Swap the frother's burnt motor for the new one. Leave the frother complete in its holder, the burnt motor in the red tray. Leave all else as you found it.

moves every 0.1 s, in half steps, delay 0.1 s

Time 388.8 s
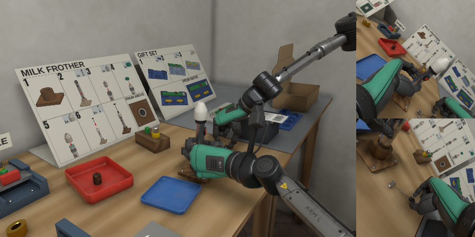C519 R533589445504598518404499529008t515530625i515563625m506544574r490540566l479539559e627509460 L510572409494518598600500506017t515469624i524437625m506437626r490457556l478459551e568570285

hold
R500502500 Lt502480493m499511495
hold
R501502498
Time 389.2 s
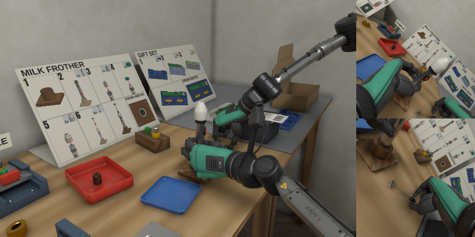C519 R533590445504598518404498529008t515530624i515563625m506544575r490540566l479539559e627509460 L510572409494518598600500506017t515469624i524437625m506437626r490457556l478459551e568570285

R500500500
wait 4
Rt500499500
Rt500504500i500496500
R501500498t500505500i500495500
hold
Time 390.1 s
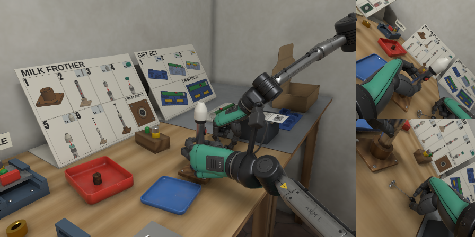C519 R532590445504598518404499529007t515531625i515561626m506544575r490540566l479539559e627509460 L510572409494517598600500506017t515469624i524437625m506437626r490457556l478459551e568570285

Rt501505500i501495500
Rt501505500i501495500 Lt503480493i498509497
Rt500502499i500498499
Rt501507497i501493497m500500498r500500499l500500499
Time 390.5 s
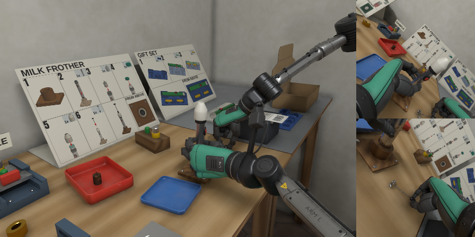C519 R533590445504598518404498529001t515534625i516558626m506544575r490540566l479539559e627509460 L510572409494518598600500506017t515469624i524437625m506437626r490457556l478459551e568570285

Rt502513495i502488495m500500497r500500497l500500497
Rt502515495i503486495l501500497
R502500501i502487495m500500497r500500497
Rm500500497r500500497l501501498
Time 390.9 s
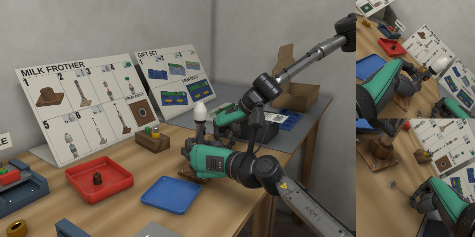C519 R533590445504598518404499529000t515535624i517557625m506544572r490540563l479539557e627509460 L510572409494518598600500506017t515469624i524437625m506437625r490457556l478459551e568570285

R500502500m500500497l500500498
Rm500500497r500500497l500500498
Rm500500497r500500497l500500498
hold
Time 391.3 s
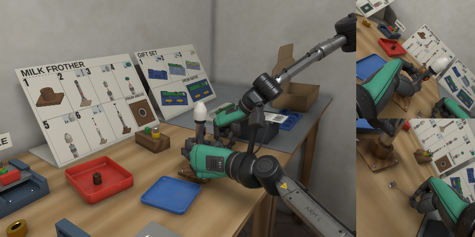C519 R533590445504598518404498529000t515535624i516556625m506544568r490540560l479539554e627510460 L510572409494517598600500506017t515469624i524437625m506437625r490457556l478459551e568570285

Rm500500497r500501498l500501498
hold
hold
Rm500501498r500501499l500501499
hold
hold
Rm500500499r499501499l500501499
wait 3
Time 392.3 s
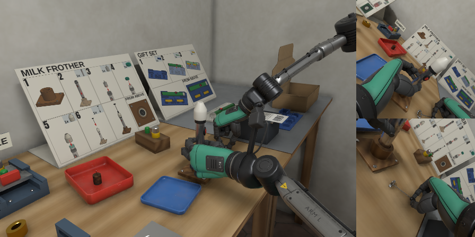C519 R533590445504598518404498529000t515535624i516556625m507545563r490542556l478542551e627510460 L510572409494517598600500506017t515469624i524437625m506437625r490457556l478459551e568570286

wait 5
R500496500t502515495i502486495r500501500
R503490499t503516494i503485494
R503484499
R501482498t502517494i503484494
R500484500t501508497i501492497
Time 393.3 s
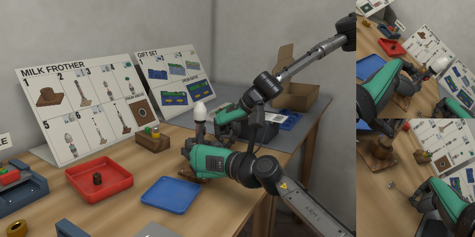C519 R533589445504598518404498529000t516541622i517551623m507545563r490543556l478542551e627509460 L510572409494518598600500506017t515469624i524437625m506437625r490457556l478459551e568570285

R498482499t501509497i501491496
R500482500t500498502i499501502m500499511r500497510l501497509
R501486498
Rt500500501i500500501
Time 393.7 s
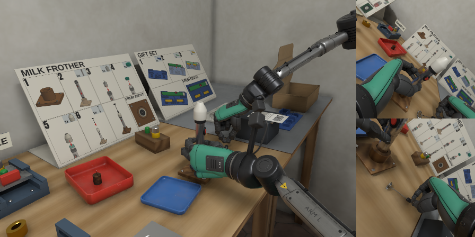C519 R533585445504598518404498529000t515541623i517552624m507544565r490542558l478541552e628508460 L510572409494518598600500506017t515469624i524437625m506437625r490457556l478459551e568570285

Rt500503501i500498500
Rt500504500
Rt500501501i500503501
Rt500486503i499516503
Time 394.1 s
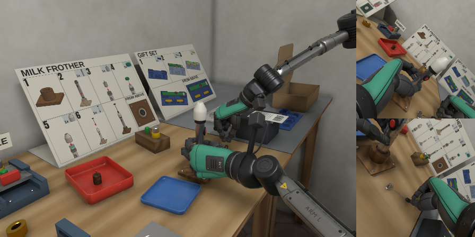C519 R533584444504598518404498529000t515540625i516553626m507544574r490540566l479539560e628507461 L510572409494518598600500506017t515469624i524437625m506437625r490457556l478459551e568570285

Rt499468502i497537501
Rt501460500i499547498
Rt501460496
Rt501474495i501520495
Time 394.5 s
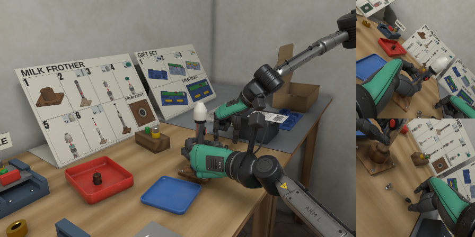C519 R533584445504598518404498529036t514514628i514586628m507544574r490540566l479539560e628507461 L510572409494518598600500506017t515469624i524437625m506437625r490457556l478459551e568570285

hold
hold
hold
R501500498t500504501i500499500
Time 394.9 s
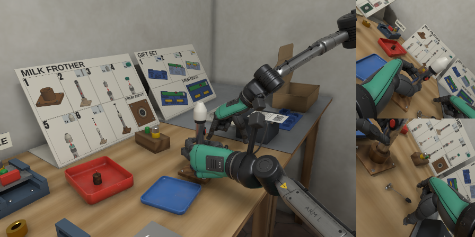C519 R533584444504598518404498529070t515488623i515602625m507544574r490540566l479539560e628507461 L510572409494518598600500506017t515469624i524437625m506437625r490457556l478459551e568570285

R501502498497500501500t500512502i500494501
R500504500495500502500t500515501i500490500
R501506503495500502500t500515496
R502506501495500502500t500512490
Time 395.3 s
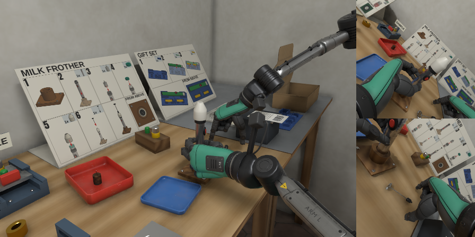C519 R533585444503599516404499529052t516501624i515591627m507544574r490540566l479539560e629508461 L510572409494518598600500506017t515469624i524437625m506437625r490457556l478459551e568570285

R502508501494500499500t500512483i500494490
R500506500493500501500t500509486i500489483
R499508502495500502500t501511491i501489483
R500508500495500502500t501511497i501491490
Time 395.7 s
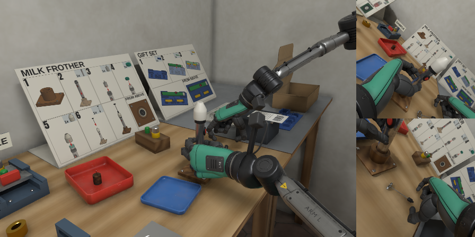C519 R533587444503599512404500529032t516515608i515580613m507544574r490540566l479539560e629508461 L510572409494518598600500506017t515469624i524437625m506437625r490457556l478459551e568570285

R500506500496500500500t501511499i501490497
R500504500496500500500t501508500i502489500
R500504500t499498499i500499499
R500504500497500501500t499494500i500499500
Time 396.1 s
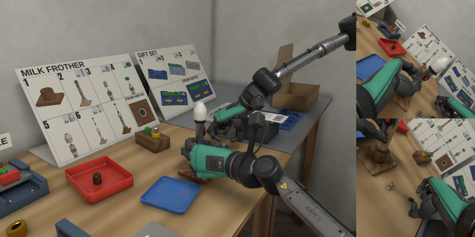C519 R533588445503600509404500529014t517527607i517568608m507544574r490540566l479539560e630509461 L510572409494518598600500506017t515469624i524437625m506437625r490457556l478459551e568570285

Rt500497500i500497500
Rt501502500
Rt501504500
Rt500505500i500499500
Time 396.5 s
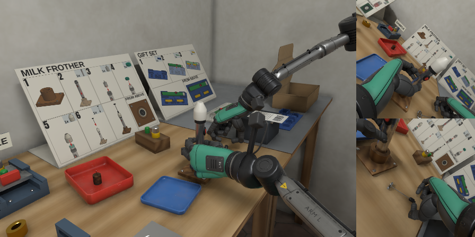C519 R533589444503600508404500529015t517524606i517566608m507544574r490540566l479539560e630509461 L510572409494518598600500506017t515469624i524437625m506437625r490457556l478459551e568570285

Rt500502499i501497499r500500499l500500499
Rt499500500i500500501r500501500l501500500
Rt500499500i500499500l501500500 Lt501480493
Rt500501500i499501500r500500501
Rt501502500i500501500
Ri500501500
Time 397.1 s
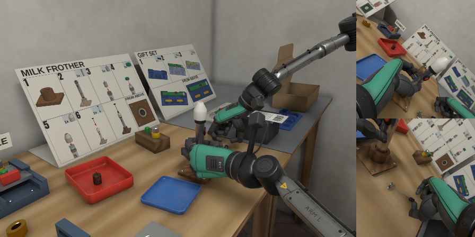C519 R533589445503600508404500529012t517527606i518565608m507544574r490540566l479539560e630509461 L510572409494517598600500506017t515469624i524437625m506437625r490457556l478459551e568570285

R500498500
hold
R500500500
R502504501503500499500
R502508501
R502510501503500499500
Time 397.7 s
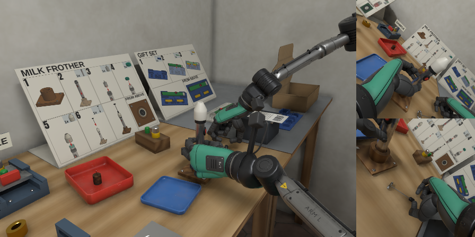C519 R533589445503600509404500529011t518528606i518566608m507544574r490540566l479539560e630509461 L510572409494517598600500506017t515469624i524437625m506437625r490457556l478459551e568570285

R501510503504500500500
R501510503505500498500
R502512501505500498500
R500512500504500497500
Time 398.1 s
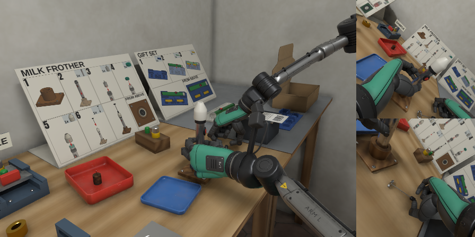C519 R533591445504599512404500529011t518528606i518566608m507544574r490540566l479539560e629510460 L510572409494518598600500506017t515469624i524437625m506437625r490457556l478459551e568570285

R502510501504500497500
R502508501
R502506501503500499500
R500504500
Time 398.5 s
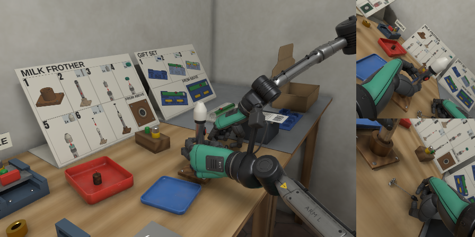C519 R533593446505599514404501529011t518528606i518566608m507544574r490540566l479539560e628511460 L510572409494518598600500506017t515469624i524437625m506437625r490457556l478459551e568570285

R500502500
R502504501
hold
R502502501
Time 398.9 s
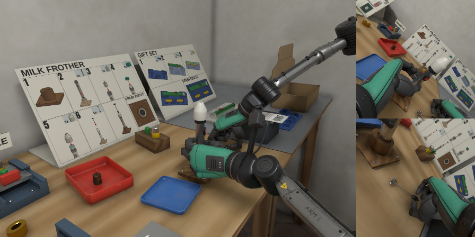C519 R533594446505599514404501529011t518528606i518566608m507544574r490540566l479539560e628512460 L510572409494517598600500506017t515469624i524437625m506437625r490457556l478459551e568570285

R500502500
hold
R501502498
R501502498
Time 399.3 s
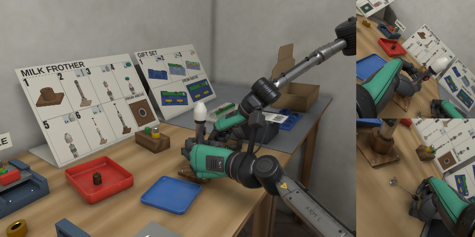C519 R533595446505599514404501529011t518528606i518566608m507544574r490540566l479539560e628512460 L510572409494517598600500506017t515469624i524437625m506437625r490457556l478459551e568570285

hold
R500502500
R500504500
hold
R500498500
hold
Lt502480494
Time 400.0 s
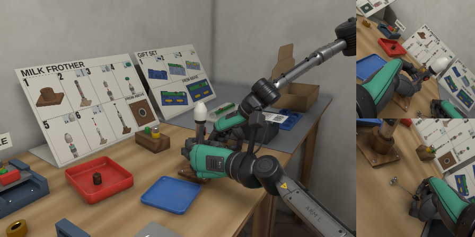C519 R533595446505599514404501529011t518528606i518565607m507544574r490540566l479539560e628512460 L510572409494517598600500506017t515469624i524437625m506437625r490457556l478459551e568570285

R500500500
hold
hold
Rt500503500i500497500
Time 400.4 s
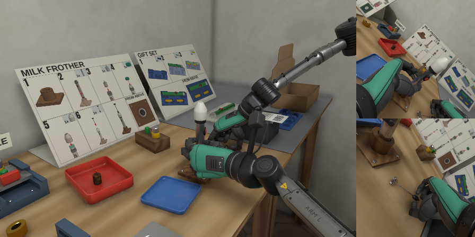C519 R533595446505599514404501529011t518528606i518565607m507544574r490540566l479539560e628512460 L510572409494517598600500506017t515469624i524437625m506437625r490457556l478459551e568570285

Rt500505500i500496500
Ri501495500
Ri501495500
Ri501496500
Rt500501500i500496500
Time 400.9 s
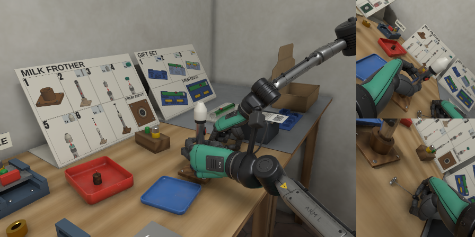C519 R533595446505599514404501529004t518533606i518560607m507544574r490540566l479539560e627512460 L510572409494517598600500506017t515469624i524437625m506437625r490457556l478459551e568570285

Rt500502500i500496500
Rt500500499i500499499r500500499
R501502498t500502498i500498498m500500498r500500497l500500498
Rm500500497l500500497
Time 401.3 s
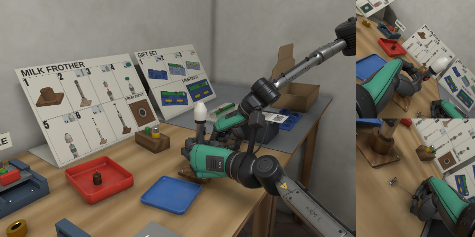C519 R533595446505599514404501529002t518534607i518558608m507544574r490540566l479539560e627512460 L510572409494517598600500506017t515469624i524437625m506437625r490457556l478459551e568570285

Rt500504499i500497499m500500497r500500497
R500502500m500500497r500500497l500500497
Rm500500497r500500497
R502502501i501497499m500500497r500500497l500501498
